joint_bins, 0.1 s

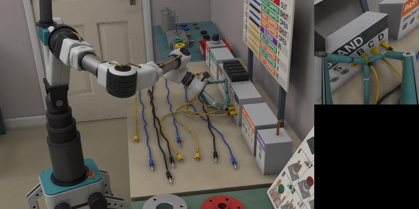R joints 76 80 -76 115 -154 74 48, 630 -538 40, 65 -54 -54, -72 -20 -67, 10, tips 0 -8 165, 12 6 165, -11 6 165. Torso joints 251. Base. Camera -250 -1905 877, 33 83 -45, 91 -40 -6

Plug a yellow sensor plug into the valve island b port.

128 128 128 129 128 129 128 0 128 129 127 135 130 132 121 131 132 128 128 128 128
